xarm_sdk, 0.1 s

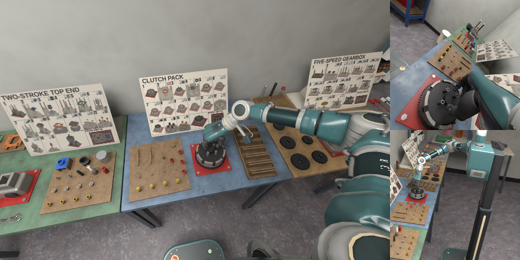R 482 -161 907, 3 0 -100, 1 100 0, 21, tips 15 22 124, 15 72 125, 6 44 71, -10 41 63, -22 40 56. Base. Head -11 53. Camera 126 -19 1528, 59 -11 -80, -19 -98 0
arm.set_servo_cartesian([482.2, -161.5, 907.5, -179.9, 1.9, 179.1])
arm.set_gripper_position(185)
arm.move_thumb(15.1, 22.0, 124.2)
arm.move_index(15.2, 71.9, 125.3)
arm.move_middle(6.1, 43.9, 70.5)
arm.move_ring(-9.7, 40.6, 63.1)
arm.move_little(-21.9, 40.1, 55.8)
base.move(0.0, 0.0, 0.0)
head.move(-11.0, 53.0)

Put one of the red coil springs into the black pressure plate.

arm.set_servo_cartesian([482.7, -161.2, 907.6, -179.9, 1.9, 179.1])
arm.set_gripper_position(190)
arm.move_thumb(15.2, 21.8, 124.2)
arm.move_index(15.2, 71.4, 125.3)
arm.move_middle(5.9, 43.8, 73.1)
arm.move_ring(-9.8, 40.7, 64.2)
arm.move_little(-22.0, 40.5, 56.2)
